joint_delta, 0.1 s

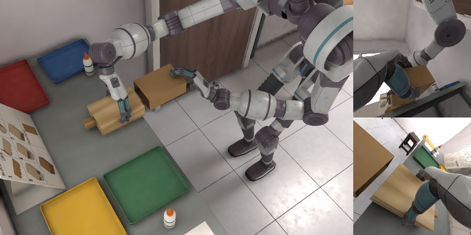R joints 75 32 -34 81 75 -87 -70, 810 -206 839, 18 -8 -98, -7 99 -9, 119, tips 22 -13 151, 30 142 144, 5 141 148. L joints 13 1 -39 106 -6 26 -3, 496 -232 827, 79 -59 -15, -12 8 -99, 67, tips 22 -15 153, 29 -102 154, 6 -103 155. Torso joints 424. Base. Camera 1064 711 2030, -31 -50 -81, -87 49 3

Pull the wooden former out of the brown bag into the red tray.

R502502502506502496505500t499524505i500490504m500489502 L499500500500500501500485t500481498i500512499m500508499 B500500500
